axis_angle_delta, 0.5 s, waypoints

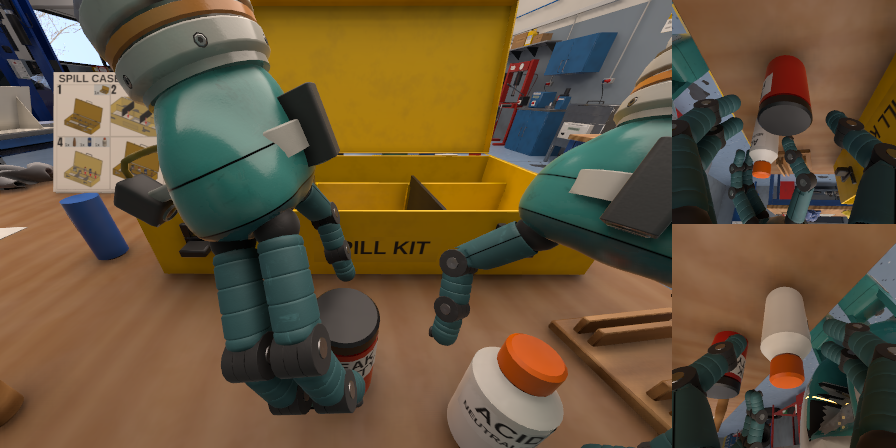R 269 -106 915, -18 32 -93, -87 -50 0, 69, tips 0 -44 145, 12 43 147, -12 43 147. L 307 -1 932, -5 -37 -93, 99 -13 0, 77, tips 0 48 145, 12 -46 146, -12 -46 146. Base. Head 0 30. Camera 199 0 1066, 87 0 -50, 0 -100 0

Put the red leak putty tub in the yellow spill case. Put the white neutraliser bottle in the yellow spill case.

right position: 0.0 0.1 -0.3; gripper: 6.9; thumb: 0.0 0.0 0.0; index: 0.0 0.0 0.0; middle: 0.0 0.1 0.0
left position: -0.1 -0.3 -1.5; rotation: -0.03 -0.81 0.59 0.1; gripper: 7.7; thumb: 0.0 0.0 0.0; index: 0.0 0.1 0.0; middle: 0.0 0.0 0.0
base: -0.1 0.0 0.0
